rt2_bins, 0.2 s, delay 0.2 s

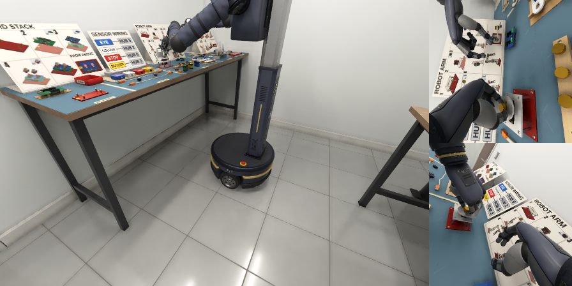R 706 -83 965, 15 22 -96, 55 79 26, 33, tips 15 23 125, 24 71 125, 7 71 125, -10 41 66, -22 39 60. L 648 91 925, 35 35 -87, -69 73 1, 5, tips 15 -33 124, 15 -62 125, 7 -43 69, -9 -40 61, -21 -39 55. Base. Camera -369 1203 1127, 39 -74 -55, -88 -48 2

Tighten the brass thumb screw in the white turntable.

0 128 128 128 128 128 128 167 128 128 128 128 128 128 128 128 128 128 128 128 128 128 128 128 129 128 127 127 69 255 129 126 127 129 131 127 128 128 127 128 128 127 128 128 127 128 128 128
